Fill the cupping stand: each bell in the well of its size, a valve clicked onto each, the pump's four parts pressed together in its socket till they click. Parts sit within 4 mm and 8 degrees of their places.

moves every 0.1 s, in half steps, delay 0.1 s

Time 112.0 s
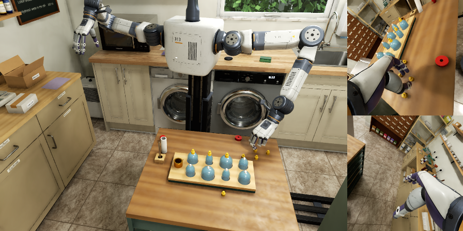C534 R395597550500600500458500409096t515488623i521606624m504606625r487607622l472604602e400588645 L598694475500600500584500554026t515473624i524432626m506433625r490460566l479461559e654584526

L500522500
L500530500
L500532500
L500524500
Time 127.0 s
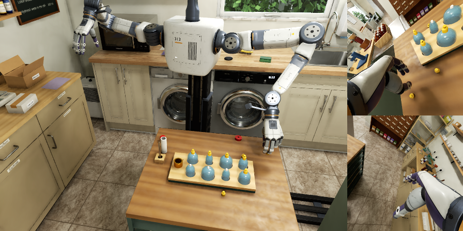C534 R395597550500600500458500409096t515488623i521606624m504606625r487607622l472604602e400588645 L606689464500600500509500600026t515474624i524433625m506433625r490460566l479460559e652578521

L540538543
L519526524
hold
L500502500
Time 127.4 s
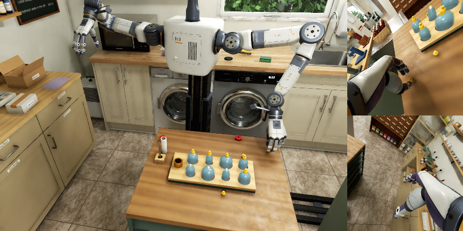C534 R395597550500600500458500409096t515488623i521606624m504606625r487607622l472604602e400588645 L612694470499600500509500600026t515474624i524433625m506433625r490460566l478461560e652578523

hold
L501502498
L501514498
L501528498
L498534499498502499500
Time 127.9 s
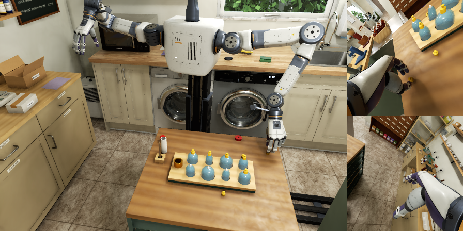C534 R395597550500600500458500409096t515488623i521606624m504606625r487607622l472604602e400588645 L612696470500600500509500600026t515474624i524433625m506433625r490460566l478461560e652581522

L500530500
L499516502
L500504500
hold
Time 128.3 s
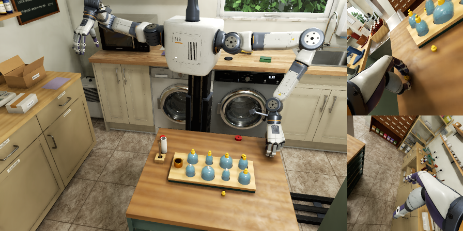C534 R395597549500600500458500409096t515488623i521606624m504606625r487607622l472604602e400588645 L612701470500600500510500600026t515474624i524433625m506433625r490460566l478461560e652585521

hold
L502502501t500496500i500504500m500505500
L502504501
Li500504500m500505500
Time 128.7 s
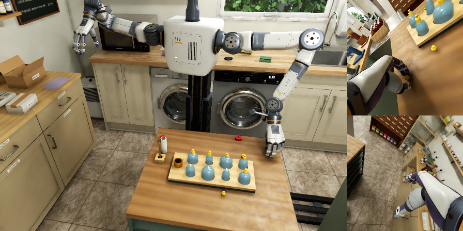C534 R395597550500600500458500409096t515488623i521606624m504606625r487607622l472604602e400588645 L612702470500600500510500600020t515471624i524436625m506436625r490460566l478461560e652585521

Lt500497500i500504500m500505500
L500500500t500497500i500504500m500505500
Lt500497500i500505500m500505500
Lt500497500i500505500m500505500
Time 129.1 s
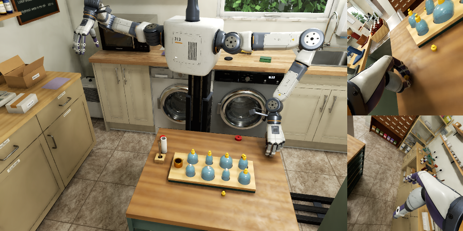C534 R395597550500600500458500409096t515488623i521606624m504606625r487607622l472604602e400588645 L612702470500600500510500600012t515468624i524440625m506442625r490460566l478461560e652585521

L500496500t500501500i500505500m500501500
L500472500i499505500m500499500
L498442499t500494498i499502499m500503498r500500499l501500499
L488418490t501486496i499503498m500507497r500500497l501500497
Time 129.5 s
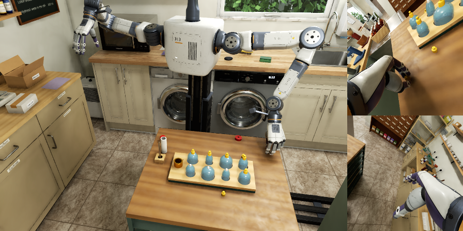C534 R396597549500600500458500409096t515488623i521606624m504606625r487607622l472604602e400588645 L612696470500600500510500600011t515469624i524444626m506443625r490460566l479461560e652580523

L471414481t501488497i499502498m500505498
L450428464t501489497i499504498m499505498r500500497l501500497
L431452448500502500500t501489497m499506497r500500497l501499497
L419472441502504501500r500500497
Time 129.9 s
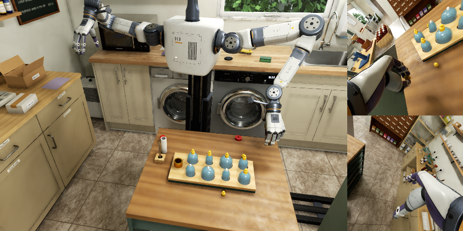C534 R395597550500600500458500409096t515488623i521606624m504606625r487607622l472604602e400588645 L602681463500600499510501599008t515466624i524443625m506443625r490460562l479461556e650573522

L416482438502504501500r500500497l500500498
L416486438r500500497l500500498
L418484440500502500500
L418484440500504500500r500499497l500499498
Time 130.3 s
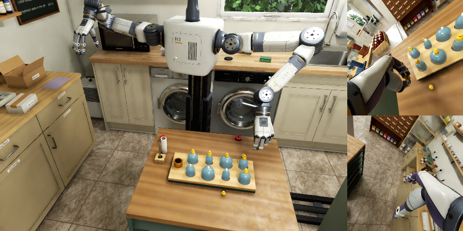C534 R395597550500600500458500409096t515488623i521606624m504606625r487607622l472604602e400588645 L585677451500600500512500599008t515466624i524443625m506444625r490460559l479460553e650590514

L416484438
L415486437e457630454
L415486437498502499500i499505499r499499499l500499499
L416492438498504499500
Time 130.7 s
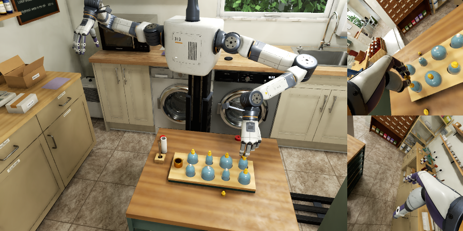C534 R396597550500600500458500409096t515488623i521606624m504606625r487607622l472604602e400588645 L567674438500600501514499599008t515466624i524443625m506444625r490459557l479459552e642617505

L421504442t500490497r500499499l500499499
L440524456r500498499
L463540472499502502500t500489497i499505498
L486530489t500487496i498506497m500507497
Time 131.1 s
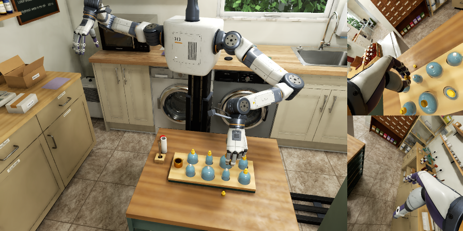C534 R395598549500600500458500409096t515488623i521606624m504606625r487607622l472604602e400588645 L554678428500600501516499599008t515466624i524444625m506444625r490457556l478458551e629631497

Lt500489497i499505498
L502500501t500490497m500506498
Li499504499
hold
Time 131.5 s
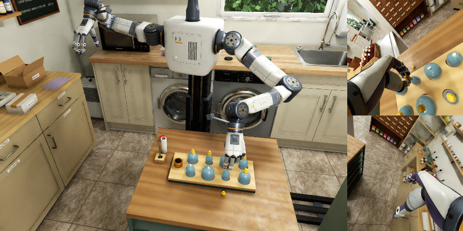C534 R396597550500600500458500409096t515488623i521606624m504606625r487607622l472604602e400588645 L553680428500600500516500599008t515466624i524444625m506444625r490457556l478458551e628632497

L498506499
L498510499
L499512502
L499512502
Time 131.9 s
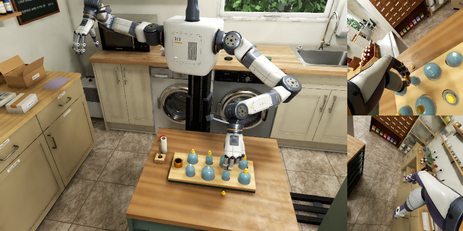C534 R395597550500600500458500409096t515488623i521606624m504606625r487607622l472604602e400588645 L553681428500600500516500599008t515466624i524443625m506444626r490457556l478458551e628632498

L500512500
L500512500
L500512500
L500512500
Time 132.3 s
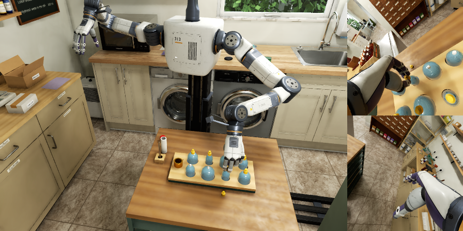C534 R395597550500600500458500409096t515488623i521606624m504606625r487607622l472604602e400588645 L553684428500600500516500599008t515466624i524443625m506444626r490457556l478458551e628633498

L500512500
L500514500
L500514500t500488496i499505498m500507496
L501500498t501485495i499506497m499508496
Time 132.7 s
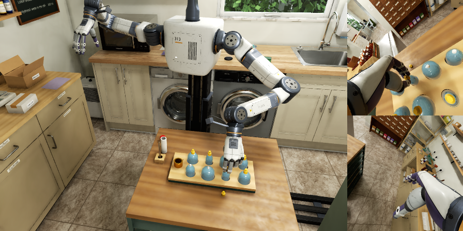C534 R395597550500600500458500409096t515488623i521606624m504606625r487607622l472604602e400588645 L553685428499600500516501599008t515467624i523444625m506444625r490457556l478458551e627634498

Li499505498
hold
hold
hold
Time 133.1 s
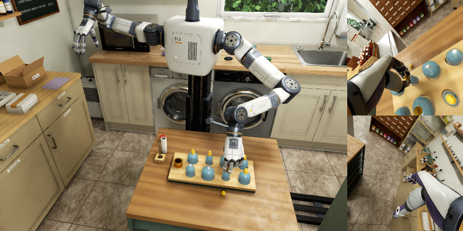C534 R395598550500600500458500409096t515488623i521606624m504606625r487607622l472604602e400588645 L553685428500600500516500599007t515466624i524444625m505444625r490457556l478458551e628634498

hold
L500500500t500491498i499504499m500505498
Lt500498500i500501500m500501500
L500498500t500501500i500498500m500498500
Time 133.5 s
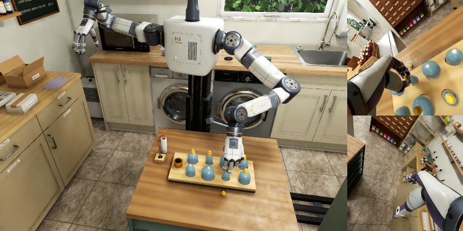C534 R395597550500600500458500409096t515488623i521606624m504606625r487607622l472604602e400588645 L553685428500600500516500599008t515467624i524444625m505444625r490457556l478458551e628634498

Lt500503500i500496500m500496500
Lt500506500i500492500m500491500r500501501l500500501
L500494497t500508500i500490500m500490500r500502504l500501504
L498464496t500504500i500493500m501493500l501503504
